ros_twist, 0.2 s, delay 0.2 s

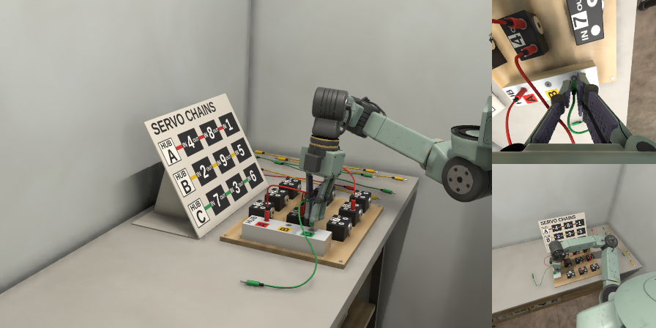R 540 229 94, 4 13 -99, -96 26 -1, 9. Base. Camera 175 1448 604, 38 -87 -30, -91 -41 3

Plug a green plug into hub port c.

twist: {linear: {x: -0.001, y: 0.000, z: -0.009}, angular: {x: 0.00, y: 0.00, z: 0.00}}
gripper: {position: 0.005}
cmd_vel: {linear: {x: 0.000, y: 0.000}, angular: {z: 0.00}}
